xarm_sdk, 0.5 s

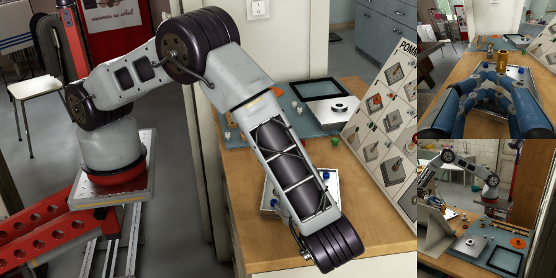R 697 -242 50, -1 95 -31, 100 1 0, 0, tips 18 -5 147, 18 8 147, -18 5 147, -18 -7 147. Base. Camera 519 -952 600, 2 87 -48, 99 -8 -11
arm.set_servo_cartesian([697.3, -241.8, 50.5, 179.8, -72.1, 90.5])
arm.set_gripper_position(0)
arm.move_thumb(18.3, -5.0, 146.7)
arm.move_index(18.4, 7.7, 146.6)
arm.move_middle(-18.4, 5.4, 146.7)
arm.move_ring(-18.4, -7.2, 146.6)
base.move(0.0, 0.0, 0.0)

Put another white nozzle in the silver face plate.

arm.set_servo_cartesian([698.7, -226.9, 133.4, 180.6, -64.2, 89.7])
arm.set_gripper_position(234)
arm.move_thumb(18.3, -24.9, 146.4)
arm.move_index(18.4, 25.3, 146.2)
arm.move_middle(-18.4, 25.3, 146.4)
arm.move_ring(-18.4, -25.1, 146.3)
base.move(0.1, 0.1, 0.0)
